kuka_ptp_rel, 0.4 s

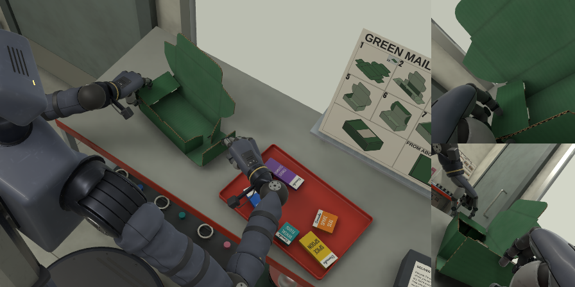R joints 7 49 -22 91 134 -49 -93, 490 -209 72, 30 63 -72, 31 65 70, 14, tips 15 27 124, 15 69 125, 7 43 75, -10 40 66, -21 39 60. L joints 14 28 -44 121 -12 -73 51, 502 111 69, 34 -1 -94, -94 3 -34, 21, tips 15 -28 123, 13 -83 125, 6 -45 64, -10 -42 57, -21 -41 52. Torso joints 734. Base. Camera -230 -676 1370, 46 32 -83, 58 -81 1

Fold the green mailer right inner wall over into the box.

R: PTP_REL {A1 0.13, A2 -0.49, A3 -0.32, A4 0.73, A5 -0.53, A6 0.86, A7 0.47}
R: GRIP(24.8)
R: SET_index({index_x 0.5, index_y 0.7, index_z -0.2})
L: GRIP(5.1)
L: SET_thumb({thumb_x -0.5, thumb_y 6.8, thumb_z 1.7})
L: SET_index({index_x -0.9, index_y -6.5, index_z 1.4})
L: SET_middle({middle_x 0.0, middle_y 0.0, middle_z -1.0})
L: SET_ring({ring_x 0.1, ring_y -0.9, ring_z -0.3})
L: SET_little({little_x 0.1, little_y -0.2, little_z -1.2})
